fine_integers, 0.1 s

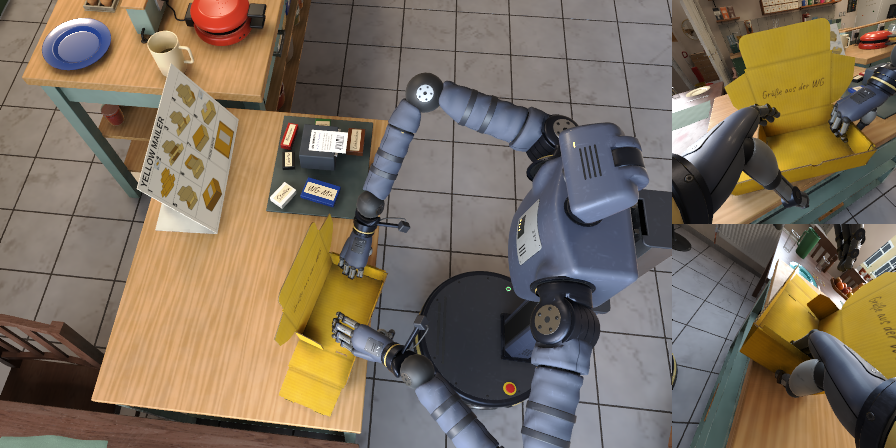R 505 20 887, 0 1 -100, 24 97 1, 4, tips 16 43 122, 22 61 125, 4 62 124, -12 63 120, -28 62 109. L 475 211 1002, 13 -51 -85, -97 12 -22, 96, tips 15 23 117, 21 -117 117, 4 -117 118, -12 -118 115, -28 -114 95. Base. Camera 472 551 2304, 8 -42 -90, -99 -13 -3
50467,1981,88686,3850,31152,219,356,1640,4270,12157,2184,6096,12471,358,6156,12437,-1225,6262,12048,-2767,6243,10909,47507,21113,100174,18040,-21537,7229,9600,1541,2330,11664,2125,-11700,11726,443,-11742,11844,-1239,-11792,11514,-2808,-11429,9470,0,0,0

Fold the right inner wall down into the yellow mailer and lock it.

50587,1904,88672,3307,31218,217,0,1752,6286,11148,2051,4429,11783,408,5300,12047,-1213,6125,12000,-2748,6213,10888,46974,20655,100466,17488,-23557,6197,9600,1516,2377,11682,2132,-11696,11730,449,-11745,11839,-1244,-11790,11518,-2769,-11503,9434,-1,0,4
